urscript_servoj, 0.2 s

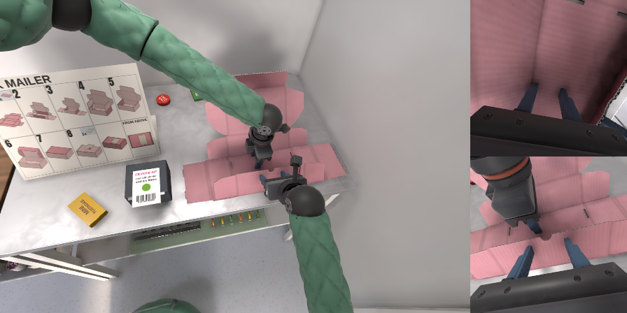R joints 17 25 -41 106 34 -55 -4, 719 -4 53, 48 54 -69, 74 -67 0, 61. L joints 78 28 -114 89 78 -60 24, 763 83 15, 0 0 -100, -67 -74 0, 41. Torso joints 910. Base. Camera 348 -74 689, 47 28 -84, 58 -81 6
servoj([0.3031, 0.4372, -0.7137, 1.8522, 0.5859, -0.9641, -0.0696]) # right
rq_move(114) # right
servoj([1.3579, 0.4805, -1.9915, 1.5449, 1.3627, -1.0537, 0.4248]) # left
rq_move(160) # left
set_torso([0.910])
set_base([0.000, 0.000, 0.0000])

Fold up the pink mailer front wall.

servoj([0.3277, 0.4209, -0.7255, 1.8351, 0.5793, -1.0090, -0.0595]) # right
servoj([1.3472, 0.4761, -1.9954, 1.5344, 1.3567, -1.0438, 0.4234]) # left
set_base([0.000, 0.000, -0.0002])
